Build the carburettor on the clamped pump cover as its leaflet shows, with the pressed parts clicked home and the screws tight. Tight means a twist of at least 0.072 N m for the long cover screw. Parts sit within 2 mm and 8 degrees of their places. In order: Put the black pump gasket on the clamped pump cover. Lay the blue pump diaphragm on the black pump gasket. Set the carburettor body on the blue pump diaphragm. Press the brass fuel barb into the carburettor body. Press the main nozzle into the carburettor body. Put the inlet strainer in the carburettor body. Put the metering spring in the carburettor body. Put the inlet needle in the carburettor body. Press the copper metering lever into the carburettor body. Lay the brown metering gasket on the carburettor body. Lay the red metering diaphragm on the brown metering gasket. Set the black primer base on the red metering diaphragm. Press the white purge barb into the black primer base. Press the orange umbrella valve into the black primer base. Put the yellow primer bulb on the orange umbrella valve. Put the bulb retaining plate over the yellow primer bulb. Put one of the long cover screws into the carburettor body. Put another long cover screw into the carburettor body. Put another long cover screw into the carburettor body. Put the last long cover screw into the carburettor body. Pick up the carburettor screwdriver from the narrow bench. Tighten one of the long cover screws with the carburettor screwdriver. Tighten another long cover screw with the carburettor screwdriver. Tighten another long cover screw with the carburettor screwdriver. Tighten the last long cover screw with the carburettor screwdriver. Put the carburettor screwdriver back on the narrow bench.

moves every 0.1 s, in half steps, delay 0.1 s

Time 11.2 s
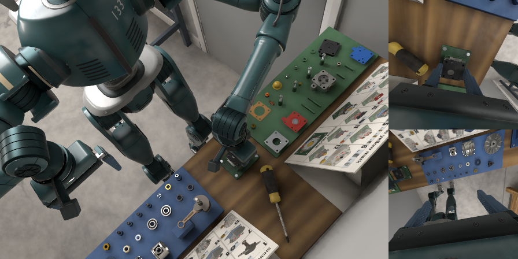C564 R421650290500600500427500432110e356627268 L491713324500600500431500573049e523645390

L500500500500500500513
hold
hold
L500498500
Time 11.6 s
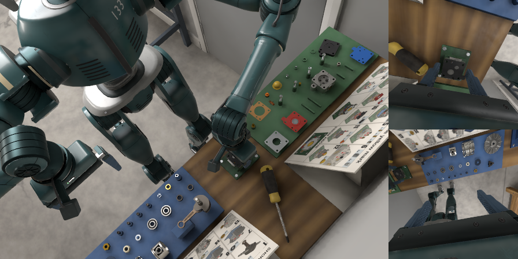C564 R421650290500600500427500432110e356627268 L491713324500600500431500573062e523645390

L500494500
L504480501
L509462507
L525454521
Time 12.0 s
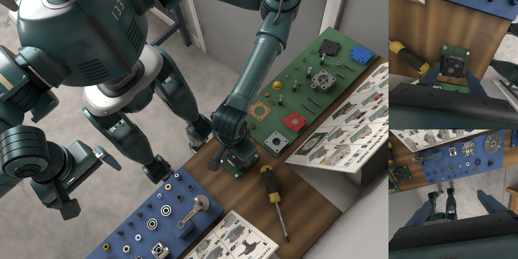C564 R421650290500600500427500432110e356627268 L492709324500600500431500573062e524643391

L547458539
L567474556
L581492569
L586502574
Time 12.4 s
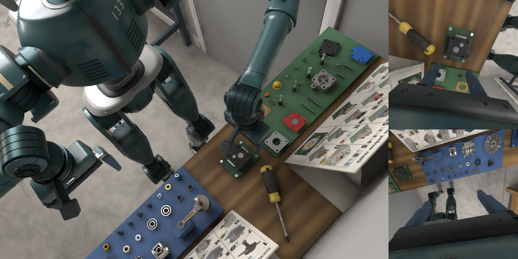C564 R421650290500600500427500432110e356627268 L504703335500600499431501573062e529639406

L585506572
L585506570e508490586
L587508566
L588506562500500500500
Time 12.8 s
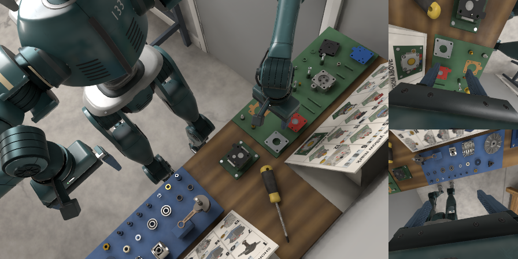C564 R421650290500600500427500432110e356627268 L520704348500600499431500573062e531638420

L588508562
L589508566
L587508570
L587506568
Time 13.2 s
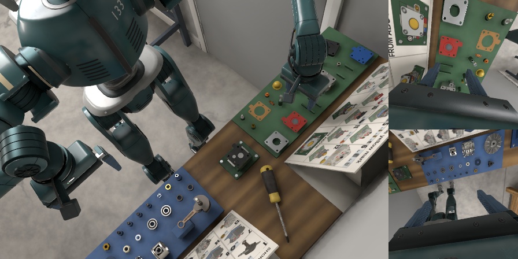C564 R421650290500600500427500432110e356627268 L539705362500600499431500573062e530638434

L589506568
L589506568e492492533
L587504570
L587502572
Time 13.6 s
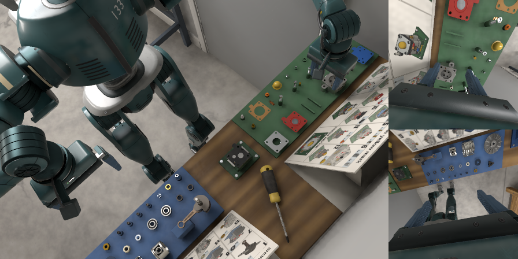C564 R421650290500600500427500432110e356627268 L557707376500600499431500573062e528638444

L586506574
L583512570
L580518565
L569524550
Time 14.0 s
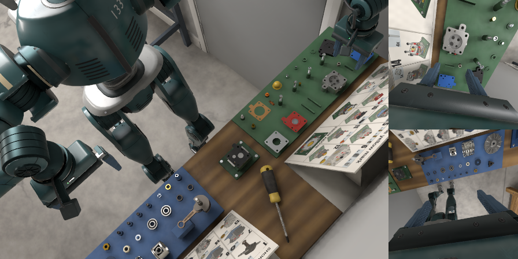C564 R421650290500600500427500432110e356627268 L575709392499600499431500573062e527638448

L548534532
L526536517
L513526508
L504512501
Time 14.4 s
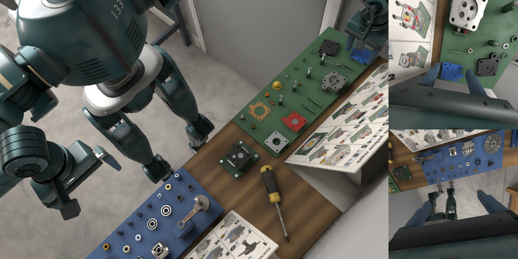C564 R421650290500600500427500432110e356627268 L584715398499600499431500573062e528640445

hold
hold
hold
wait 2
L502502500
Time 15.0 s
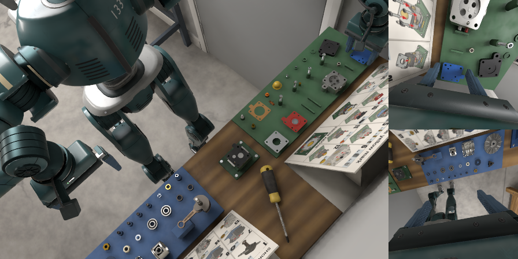C564 R421650290500600500427500432110e356627268 L584716398500600499431500573062e528641444

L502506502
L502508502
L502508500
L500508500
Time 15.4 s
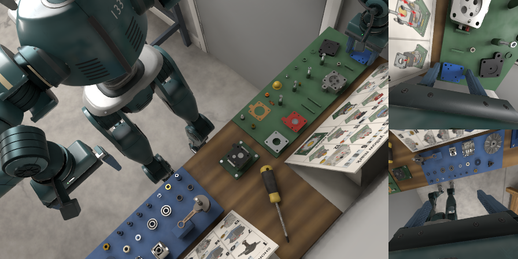C564 R421650290500600500427500432110e356627268 L585717398500600499431500573062e528641444

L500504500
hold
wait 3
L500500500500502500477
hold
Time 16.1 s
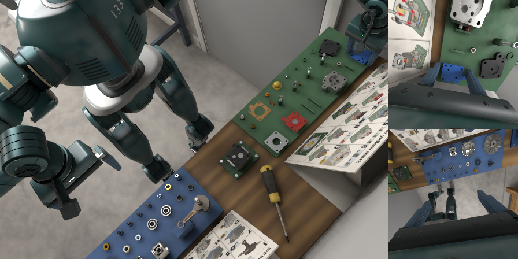C564 R421650290500600500427500432110e356627268 L585718398500600499431500573062e528642443

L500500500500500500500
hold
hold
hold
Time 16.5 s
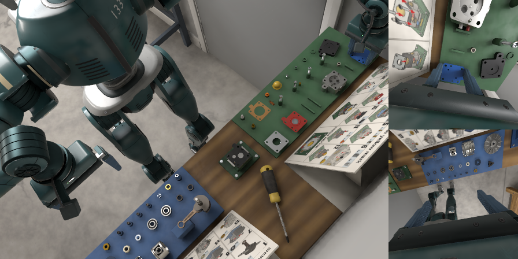C564 R421650290500600500427500432110e356627268 L585718398500600499432500573049e528642443

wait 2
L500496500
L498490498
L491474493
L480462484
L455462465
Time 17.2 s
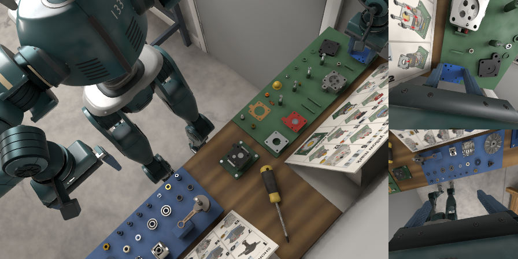C564 R421650290500600500427500432110e356627268 L583714397500600499432501573049e528641444

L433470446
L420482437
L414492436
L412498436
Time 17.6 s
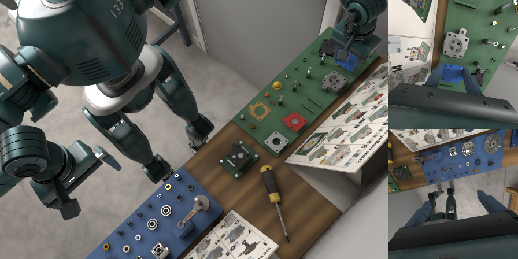C564 R421650290500600500427500432110e356627268 L567709385500600500432501573049e527639447

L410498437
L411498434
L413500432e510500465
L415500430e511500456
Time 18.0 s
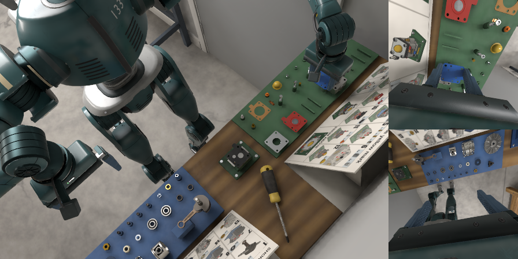C564 R421650290500600500427500432110e356627268 L551708373500600499432501573049e528639444

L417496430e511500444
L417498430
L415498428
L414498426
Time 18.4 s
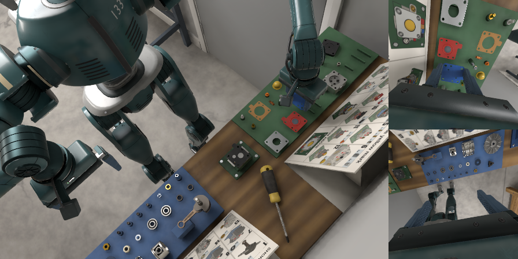C564 R421650290500600500427500432110e356627268 L531708356500600500432500573049e531640430

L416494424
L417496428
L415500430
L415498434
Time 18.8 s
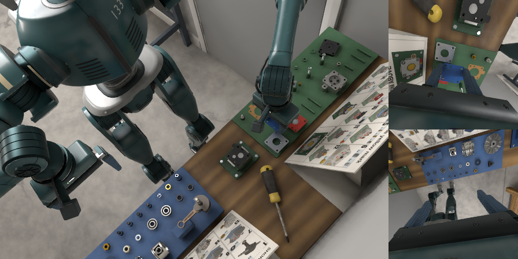C564 R421650290500600500427500432110e356627268 L513707340500600500432500573049e530642413

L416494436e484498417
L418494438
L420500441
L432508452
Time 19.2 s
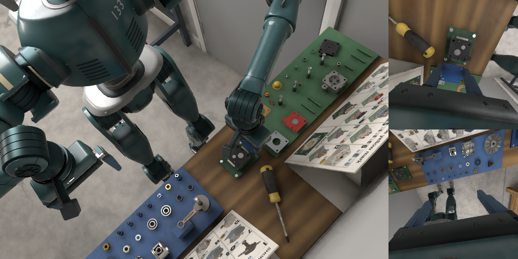C564 R421650290500600500427500432110e356627268 L496707327500600500432500573049e526642395

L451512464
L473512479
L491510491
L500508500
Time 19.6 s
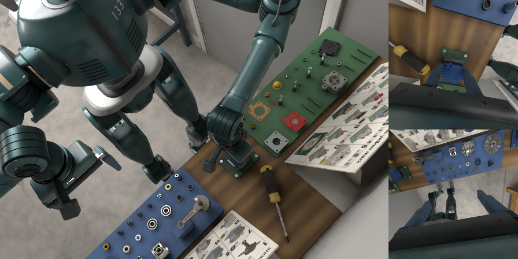C564 R421650290500600500427500432110e356627268 L489709322500600500432500573049e523644389

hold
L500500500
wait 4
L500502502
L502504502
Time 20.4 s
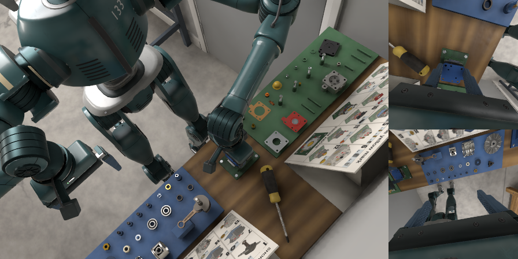C564 R421650290500600500427500432110e356627268 L489709322500600499432500573049e523644389

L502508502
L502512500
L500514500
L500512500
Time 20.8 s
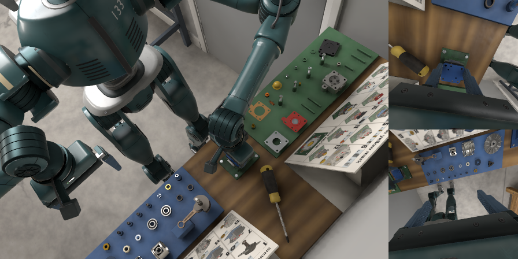C564 R421650290500600500427500432110e356627268 L489711322500600499432500573049e523645389

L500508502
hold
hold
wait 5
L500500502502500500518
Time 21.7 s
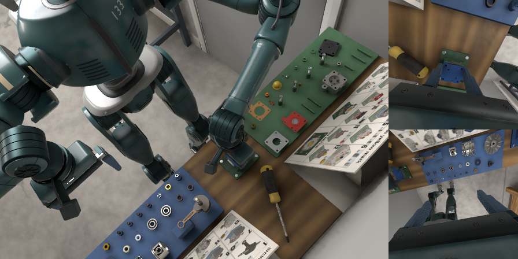C564 R421650290500600500427500432110e356627268 L489712322500600499432501573049e523646389

hold
hold
hold
L500500498
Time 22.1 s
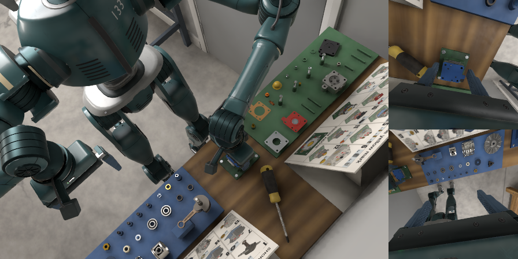C564 R421650290500600500427500432110e356627268 L489713322500600500432500573067e523646389

hold
L500498500
L502494500
L509484505
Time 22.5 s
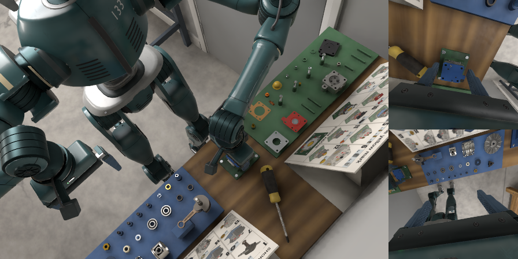C564 R421650290500600500427500432110e356627268 L489712322500600500432500573067e523646389

L520470518
L539466536
L559476553500502500500
L576488565
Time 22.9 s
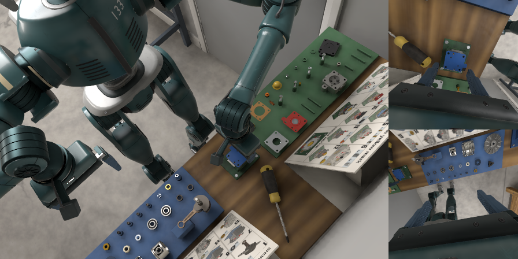C564 R421650290500600500427500432110e356627268 L497706329500600500432500573067e527642397

L585496568500502500500
L585498570500502500500
L584498574
L582496575502502500500
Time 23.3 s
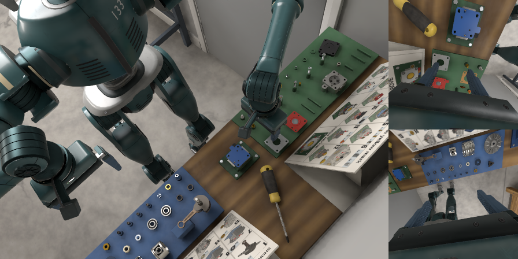C564 R421650290500600500427500432110e356627268 L515705344500600499433501574067e531641417

L577496573502504500500e502486582
L577494569e497486577
L581496567500502500500e494488569
L585496568500502500500
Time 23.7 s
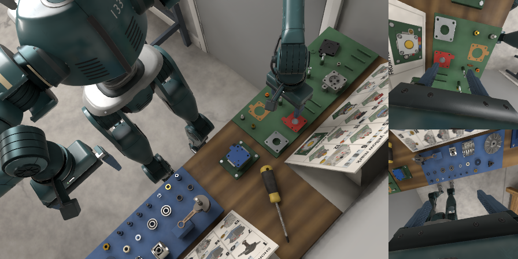C564 R421650290500600500427500432110e356626268 L529704357500600500434500575067e531639430

L583492568500502500500
L583490568500502500500
L582496564
L573504556500502500500
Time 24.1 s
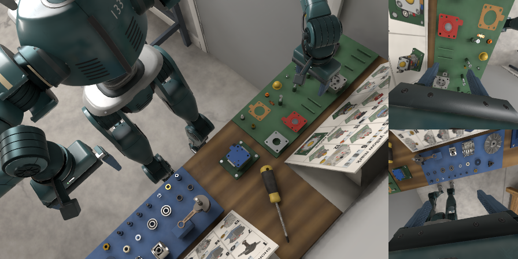C564 R421650290500600500427500432110e356627268 L546703371500600499436500577067e529637443

L560510547
L540512533
L520510518
L507506507
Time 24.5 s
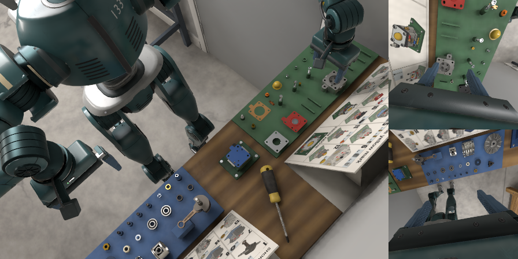C564 R421650290500600500427500432110e356627268 L557705380499600499436500577067e527637448

hold
hold
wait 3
L502498500
L506498499
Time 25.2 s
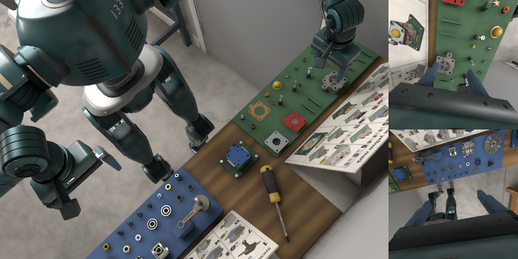C564 R421650290500600500427500432110e356627268 L558705381500600499436500577067e527638448

L514502496
L521508493502500500500
L523516489
L521520487
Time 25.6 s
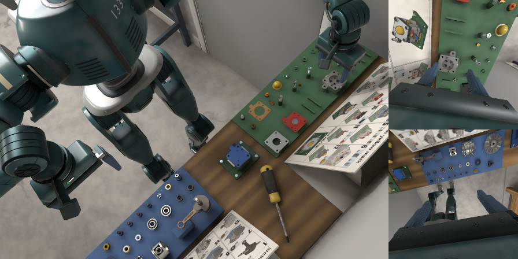C564 R421650290500600500427500432110e356627268 L561706380500600500436500577067e528638446

L513516492
L507508495
hold
hold
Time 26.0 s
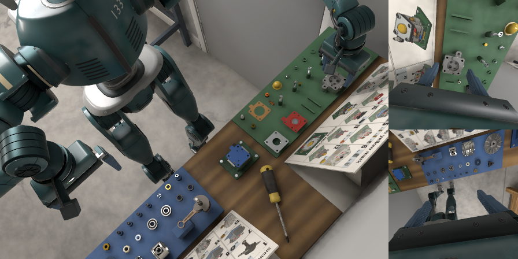C564 R421650290500600500427500432110e356627268 L564709378500600500436500577067e529639443

L500500500
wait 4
L498504500
L498508500
L500516500
L500524500498498498500
